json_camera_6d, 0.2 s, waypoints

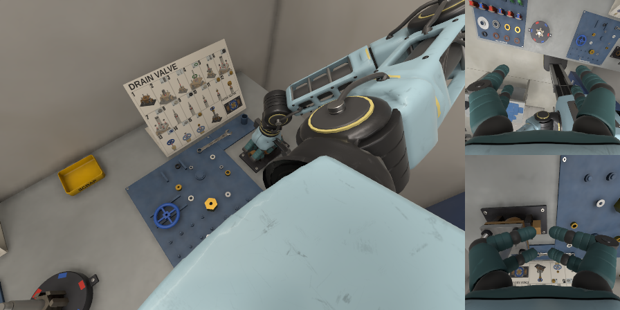R 94 -12 717, -6 45 89, -79 52 -32, 15, tips 19 -15 109, 19 16 109, -19 15 109, -19 -15 109. L -418 88 48, 0 53 85, 61 -67 42, 100, tips 19 58 131, 19 -58 131, -19 -58 131, -19 58 131. Base. Head -52 58. Camera 728, 0 -53 -85
{"right": {"position": [0.094, -0.012, 0.717], "rotation": [0.607, 0.724, -0.326, -0.792, 0.519, -0.322], "gripper": 0.015, "thumb": [0.019, -0.015, 0.109], "index": [0.019, 0.016, 0.109], "middle": [-0.019, 0.015, 0.109], "ring": [-0.019, -0.015, 0.109]}, "left": {"position": [-0.418, 0.088, 0.048], "rotation": [-0.790, -0.518, 0.327, 0.613, -0.669, 0.421], "gripper": 0.100, "thumb": [0.019, 0.058, 0.131], "index": [0.019, -0.058, 0.131], "middle": [-0.019, -0.058, 0.131], "ring": [-0.019, 0.058, 0.131]}, "base": [0.000, 0.000, 0.000], "head": [-0.910, 1.010]}

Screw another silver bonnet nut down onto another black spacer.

{"right": {"position": [0.054, 0.000, 0.739], "rotation": [0.869, 0.452, -0.200, -0.490, 0.738, -0.463], "gripper": 0.015, "thumb": [0.019, -0.015, 0.109], "index": [0.019, 0.016, 0.109], "middle": [-0.019, 0.016, 0.109], "ring": [-0.019, -0.016, 0.109]}, "left": {"position": [-0.418, 0.087, 0.048], "rotation": [-0.790, -0.518, 0.327, 0.613, -0.669, 0.420], "gripper": 0.100, "thumb": [0.019, 0.058, 0.131], "index": [0.019, -0.058, 0.131], "middle": [-0.019, -0.058, 0.131], "ring": [-0.019, 0.058, 0.131]}, "base": [0.000, 0.000, 0.000], "head": [-0.910, 1.010]}
